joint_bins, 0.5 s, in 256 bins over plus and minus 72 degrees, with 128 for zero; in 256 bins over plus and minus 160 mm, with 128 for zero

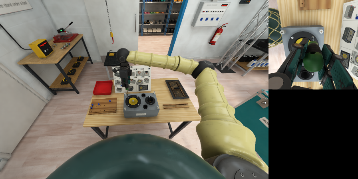R joints 86 30 98 112 -91 -98 11, 643 11 317, 0 -1 -100, 94 -34 0, 30. Torso joints 787. Base. Head -5 48. Camera 128 -7 814, 67 -6 -74, -9 -100 0

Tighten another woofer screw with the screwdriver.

128 128 127 129 128 129 29 0 129 128 128 128 128 128
